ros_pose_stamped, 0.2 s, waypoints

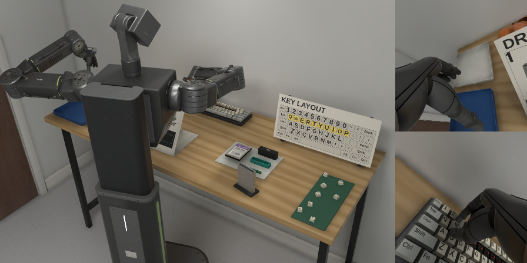R 641 -89 46, 0 0 -100, 93 -36 0, 5, tips 13 26 105, 13 51 106, 5 37 60, -8 34 53, -18 33 48. L 397 383 275, 0 0 -100, -98 -18 0, 81, tips 13 10 103, 18 -89 104, 3 -90 105, -11 -90 102, -24 -88 86. Base. Camera -1190 -652 1096, 79 27 -54, 30 -95 -5
right_pose: {position: {x: 0.6409, y: -0.0891, z: 0.0462}, orientation: {x: 0.824, y: 0.567, z: 0.001, w: 0.001}}
right_gripper: {position: 0.0054}
right_thumb: {thumb_x: 0.0128, thumb_y: 0.0257, thumb_z: 0.1052}
right_index: {index_x: 0.0134, index_y: 0.0505, index_z: 0.1063}
right_middle: {middle_x: 0.0051, middle_y: 0.0369, middle_z: 0.0604}
right_ring: {ring_x: -0.0082, ring_y: 0.0344, ring_z: 0.0534}
right_little: {little_x: -0.0178, little_y: 0.0330, little_z: 0.0481}
left_pose: {position: {x: 0.3966, y: 0.3834, z: 0.2752}, orientation: {x: -0.767, y: 0.642, z: 0.000, w: 0.000}}
left_gripper: {position: 0.0806}
left_thumb: {thumb_x: 0.0127, thumb_y: 0.0103, thumb_z: 0.1033}
left_index: {index_x: 0.0177, index_y: -0.0890, index_z: 0.1043}
left_middle: {middle_x: 0.0033, middle_y: -0.0895, middle_z: 0.1052}
left_ring: {ring_x: -0.0105, ring_y: -0.0901, ring_z: 0.1021}
left_little: {little_x: -0.0237, little_y: -0.0879, little_z: 0.0857}
base: {forward: 0.0000, left: 0.0000, turn_left: 0.000}

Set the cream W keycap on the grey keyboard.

right_pose: {position: {x: 0.6411, y: -0.0889, z: 0.0465}, orientation: {x: 0.824, y: 0.567, z: -0.001, w: -0.003}}
right_gripper: {position: 0.0077}
right_thumb: {thumb_x: 0.0128, thumb_y: 0.0237, thumb_z: 0.1052}
right_index: {index_x: 0.0134, index_y: 0.0525, index_z: 0.1063}
right_middle: {middle_x: 0.0051, middle_y: 0.0369, middle_z: 0.0602}
right_ring: {ring_x: -0.0083, ring_y: 0.0345, ring_z: 0.0533}
right_little: {little_x: -0.0177, little_y: 0.0329, little_z: 0.0480}
left_pose: {position: {x: 0.3969, y: 0.3834, z: 0.2751}, orientation: {x: -0.767, y: 0.642, z: 0.000, w: 0.000}}
